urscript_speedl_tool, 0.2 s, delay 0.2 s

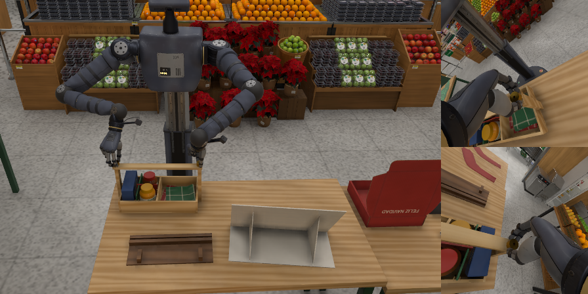R -434 1011 1371, 1 100 0, -27 0 -96, 19, tips 16 29 124, 24 62 125, 6 64 125, -10 42 56, -22 42 51. L -65 1012 1381, 0 100 -1, 15 -1 -99, 18, tips 16 -30 124, 23 -62 124, 6 -65 125, -10 -43 56, -22 -42 51. Base. Camera 1231, 1 56 83, 100 -2 0

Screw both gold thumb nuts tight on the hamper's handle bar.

speedl(in_tool([0.007, -0.005, -0.004, 0.02, 0.00, 0.06]), a=5) # right
rq_move(243) # right
set_thumb([-0.001, 0.007, -0.004]) # right
set_index([0.000, 0.000, 0.000]) # right
set_middle([0.000, 0.000, 0.000]) # right
set_ring([0.000, 0.000, 0.000]) # right
set_little([0.000, 0.000, 0.000]) # right
speedl(in_tool([0.002, 0.001, -0.001, 0.00, -0.01, 0.05]), a=5) # left
rq_move(245) # left
set_thumb([0.000, 0.000, 0.000]) # left
set_index([0.000, 0.000, 0.000]) # left
set_middle([0.000, 0.000, 0.000]) # left
set_ring([0.000, 0.000, 0.000]) # left
set_little([0.000, 0.000, 0.000]) # left
set_base([0.000, 0.000, 0.00])
